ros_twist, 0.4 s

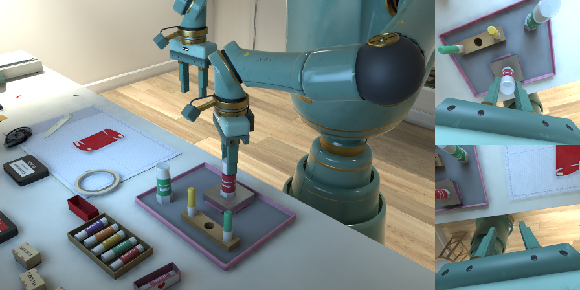R 419 -90 912, 1 1 -100, 42 -91 0, 48. L 434 140 838, 0 0 -100, -21 -98 0, 29. Camera 765 790 1297, -37 -79 -50, -91 42 1

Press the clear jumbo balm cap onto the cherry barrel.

right_twist: {linear: {x: 0.000, y: 0.000, z: 0.000}, angular: {x: 0.00, y: 0.00, z: 0.00}}
right_gripper: {position: 0.048}
left_twist: {linear: {x: 0.000, y: 0.000, z: -0.012}, angular: {x: 0.00, y: 0.00, z: 0.00}}
left_gripper: {position: 0.000}
